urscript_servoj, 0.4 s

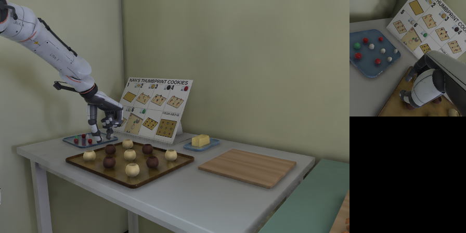R joints -28 10 103 -35 40 28, 627 262 60, 0 -2 -100, 100 10 -1, 15, tips 21 41 176, 22 93 178, 9 61 105, -14 57 94, -30 55 84. Torso joints 320. Base. Camera -85 -568 343, 81 56 -19, 57 -82 -1
servoj([-0.4882, 0.1804, 1.8009, -0.6167, 0.7038, 0.4930])
rq_move(228)
set_thumb([0.021, 0.041, 0.176])
set_index([0.022, 0.093, 0.178])
set_middle([0.009, 0.061, 0.105])
set_ring([-0.014, 0.057, 0.094])
set_little([-0.030, 0.055, 0.084])
set_torso([0.320])
set_base([0.000, 0.000, 0.0000])

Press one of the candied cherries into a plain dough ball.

servoj([-0.5847, 0.3147, 1.6314, -0.5577, 0.7105, 0.4096])
rq_move(225)
set_thumb([0.021, 0.040, 0.176])
set_index([0.021, 0.092, 0.178])
set_middle([0.009, 0.062, 0.106])
set_little([-0.030, 0.055, 0.085])
set_base([0.000, 0.000, -0.0003])
